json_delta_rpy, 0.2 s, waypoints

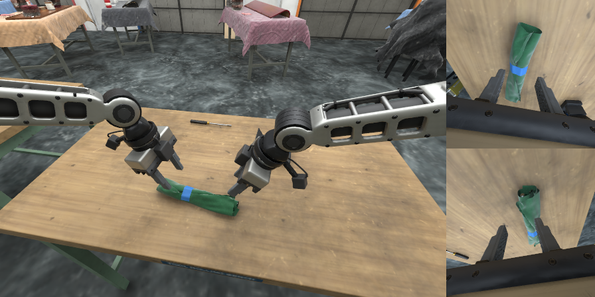R 412 -16 943, 12 42 -90, -96 27 0, 47. L 429 150 942, 2 -28 -96, 94 -31 11, 52. Base. Camera 123 4 1326, 73 3 -68, 5 -100 0

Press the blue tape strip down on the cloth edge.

{"right": {"position": {"x": -11.9, "y": -10.1, "z": 14.6}, "rotation": {"roll": 0.0, "pitch": 0.1, "yaw": 0.5}, "grip": 0.54}, "left": {"position": {"x": 9.8, "y": 29.2, "z": 5.1}, "rotation": {"roll": -5.5, "pitch": 3.9, "yaw": -1.2}, "grip": 0.58}, "base": {"forward": -0.4, "left": -0.1, "turn_left": 0.0}}
